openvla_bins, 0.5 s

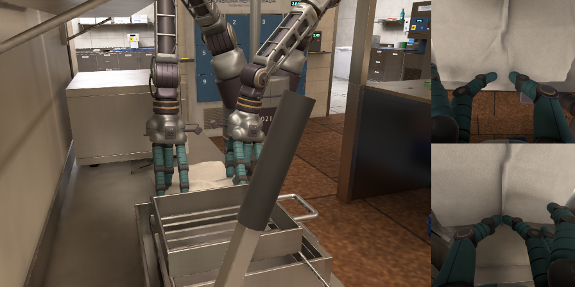R -170 128 1165, -5 97 23, 33 23 -92, 0, tips 0 -19 233, 37 124 232, 0 8 235, -37 124 232. L 64 109 1232, -19 94 27, -31 -32 89, 30, tips 0 30 232, 37 -164 207, 0 -28 234, -37 -164 207. Camera 525, -1 -95 -32

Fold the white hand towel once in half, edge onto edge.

128 128 128 128 128 128 0 128 128 128 128 128 128 128 128 128 128 128 128 128 128 127 128 128 128 18 128 128 128 128 133 132 128 128 128 128 133 133
